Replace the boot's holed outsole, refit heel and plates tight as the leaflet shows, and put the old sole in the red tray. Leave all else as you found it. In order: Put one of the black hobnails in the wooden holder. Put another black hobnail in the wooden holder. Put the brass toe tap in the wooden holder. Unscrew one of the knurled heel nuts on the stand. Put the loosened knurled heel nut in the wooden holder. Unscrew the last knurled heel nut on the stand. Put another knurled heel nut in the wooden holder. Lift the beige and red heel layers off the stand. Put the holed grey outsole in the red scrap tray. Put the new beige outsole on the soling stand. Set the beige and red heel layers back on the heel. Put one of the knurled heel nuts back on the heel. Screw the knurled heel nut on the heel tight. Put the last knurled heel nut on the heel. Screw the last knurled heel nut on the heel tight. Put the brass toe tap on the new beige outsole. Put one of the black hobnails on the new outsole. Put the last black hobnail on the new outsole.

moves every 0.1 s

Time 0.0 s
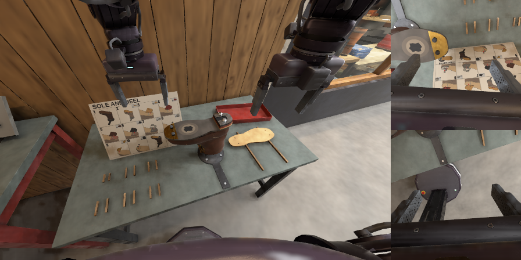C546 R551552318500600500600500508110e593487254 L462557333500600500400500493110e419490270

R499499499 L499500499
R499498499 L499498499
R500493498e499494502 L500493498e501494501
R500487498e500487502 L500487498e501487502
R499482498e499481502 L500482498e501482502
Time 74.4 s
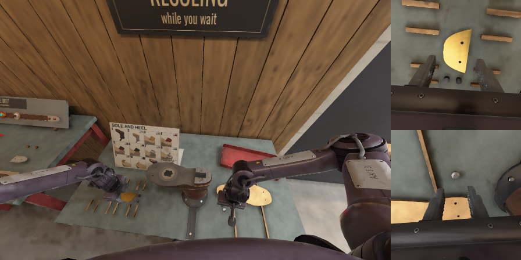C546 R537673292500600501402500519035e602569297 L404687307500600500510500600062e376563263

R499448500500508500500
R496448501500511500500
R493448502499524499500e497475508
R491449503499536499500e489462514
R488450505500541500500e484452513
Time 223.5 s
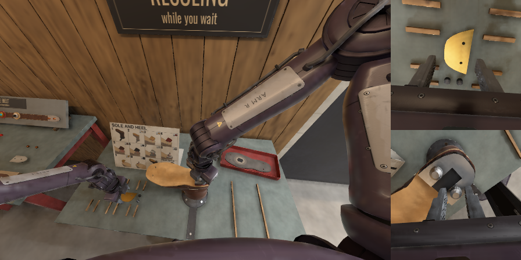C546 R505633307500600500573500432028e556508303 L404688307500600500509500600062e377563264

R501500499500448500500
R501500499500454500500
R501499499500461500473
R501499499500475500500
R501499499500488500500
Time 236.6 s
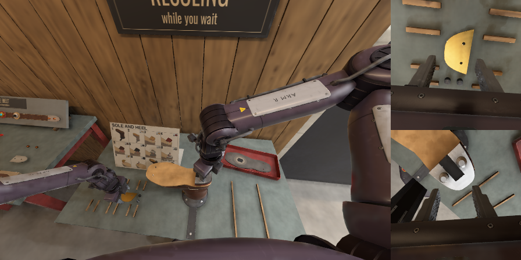C546 R513623309500600500565500576057e582525307 L404688307500600500509500600062e377563264

R547499511500480500500e540499480
R548500511500480500500e540501477
R548500511500480500500e537503475
R547500511500480499500e534504475
R545500511500480499500e531509476
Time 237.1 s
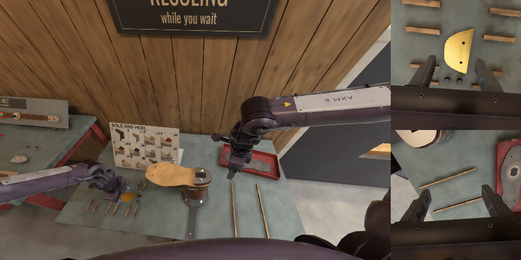C546 R539623316500600500532500595080e603526293 L404688307500600500509500600062e376563263

R542500510500482500500
R532500507500487500500
R521500504500491499500
R510499502
R502499500
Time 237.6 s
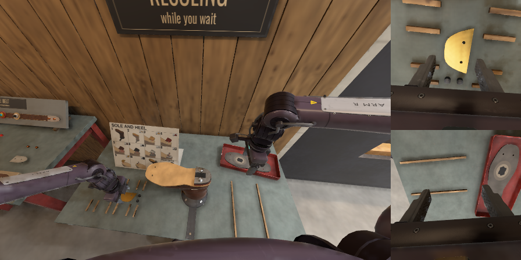C546 R553623320500600500510500600080e613530284 L404688307500600500509500600062e376563264

R499499499501500500500
hold
hold
L500507500
R501500499 L499516500500501500500
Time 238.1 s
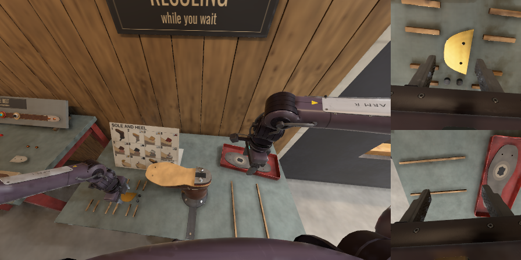C546 R553623320500600501510500600080e613530284 L404689307500600500509500600062e376564264

L499518500
L500516500
L500512500
L500507499
L501503499
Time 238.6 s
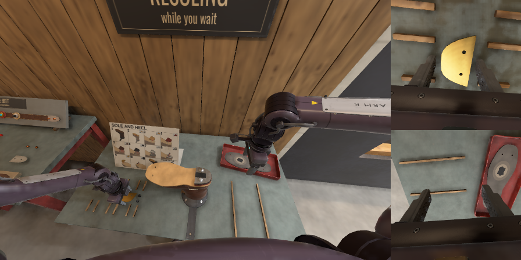C546 R553623320500600500510500600080e613530284 L403697307500600500510500600062e379568267

L501500499
hold
L500499499500500500460
L500499499500500500460
L500499499500500500460
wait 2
L501500499500500500460
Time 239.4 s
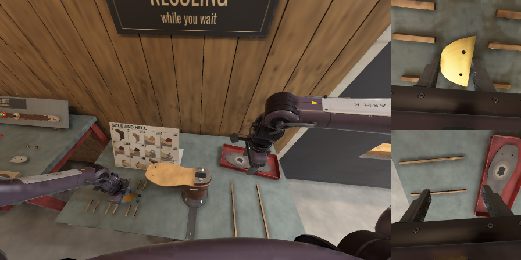C546 R553623320500600500510500600080e613530284 L403698307500600500510500600047e379569267

L501500499500500500490
L501500499500500500490
L500495499500500500490
L500487499
L500482500
L501482499
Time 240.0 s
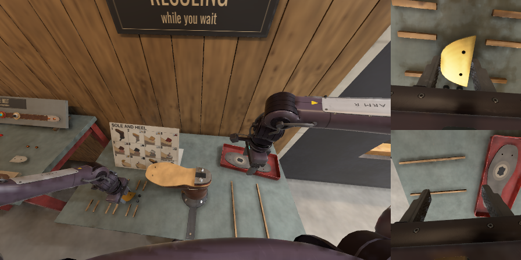C546 R553623320500600500510500600080e613530284 L403693307500600500510500600047e378566265

L501488499
L500494500
hold
hold
hold
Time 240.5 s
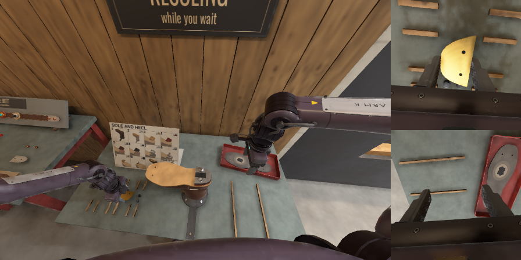C546 R553623320500600500510500600080e613530284 L404690307500600500510500600047e377565264

hold
hold
L500488499
L500475499
L500462499
L501454498e490480483
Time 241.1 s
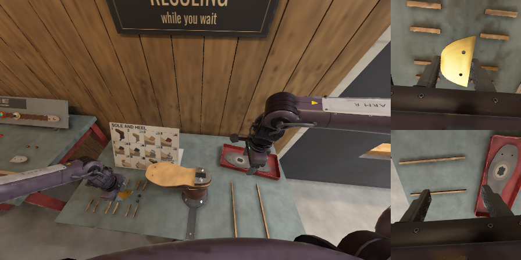C546 R553623320500600500510500600080e613530284 L403683307500600500510500600047e374560259

L503449500e492480485
L505448500500502500500e494483486
L509449501500513500500
L514450502499526500500
L519451504499535500500
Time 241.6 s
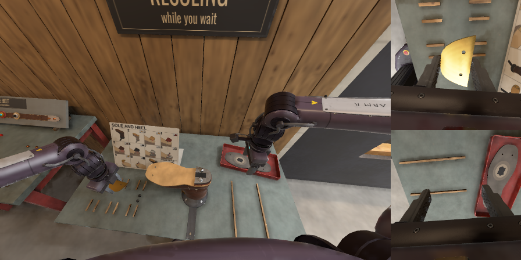C546 R553623320500600500510500600080e613530284 L407652308500600501530499596047e370551251

L523454505500540500500
L528460506500542500500
L533467508500542500500e510484526
L541477510500538500500e516477537
L547486511500534500500e524473544
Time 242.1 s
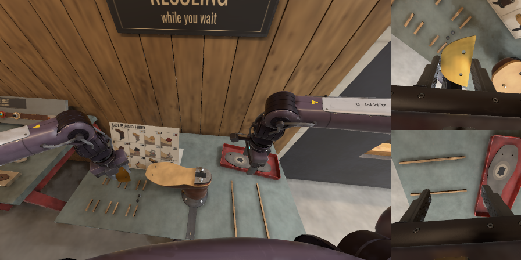C546 R553623320500600500510500600080e613529284 L421633312500600501585499553047e374543262

L550495512500531500500e527479545
L548500511500529500500e531488543
L541502509500525500500e528494536
L531504506500520500500
L519508503501513499500
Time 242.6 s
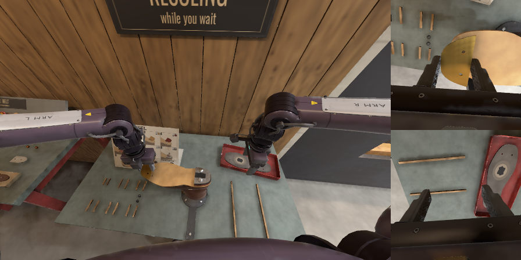C546 R553624320500600500510500600080e613530283 L447633318499600500600501497047e389536282

L508511500501508499500
L501508499
hold
hold
hold
L500499499
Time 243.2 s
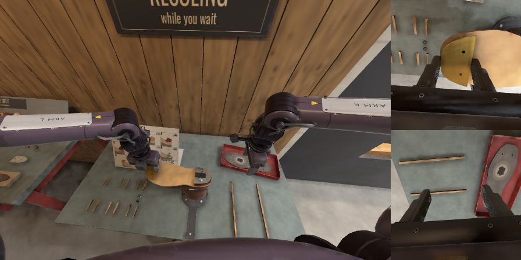C546 R553624320500600500510500600080e613530284 L449636319500600501600500490047e390538284

L500501499
L499504499
L499505499
L500504499
L500504499
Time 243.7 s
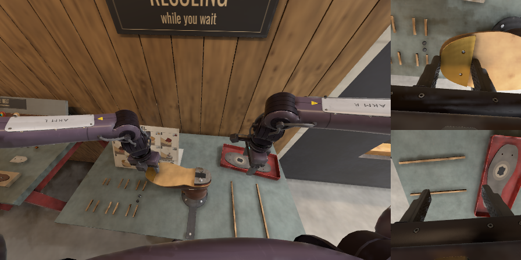C546 R553624320500600500510500600080e613530284 L449639319500600500600500490047e391539285

L500505499
L500503499
hold
L500499499
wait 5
L500500499500500500519
hold
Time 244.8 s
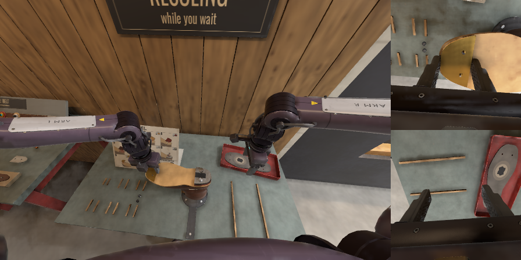C546 R553624320500600500510500600080e613530284 L449640319500600501600500490047e391540285

hold
hold
hold
hold
L499494498
